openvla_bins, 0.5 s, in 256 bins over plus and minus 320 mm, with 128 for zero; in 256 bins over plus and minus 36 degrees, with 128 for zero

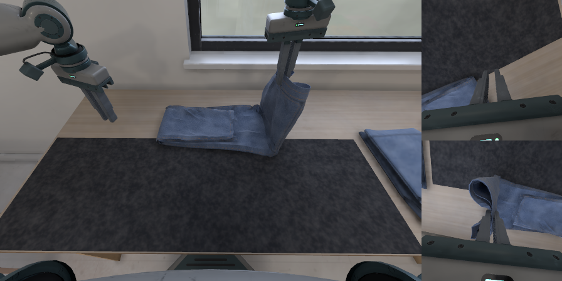R 213 -181 520, 11 62 78, -99 6 9, 7. L -317 -75 546, 0 62 79, -94 -27 21, 16. Base. Head 0 52. Camera 554, 0 -62 -79

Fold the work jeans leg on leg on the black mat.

128 128 128 128 128 128 13 128 128 128 128 128 128 32 128 153 128 128 128
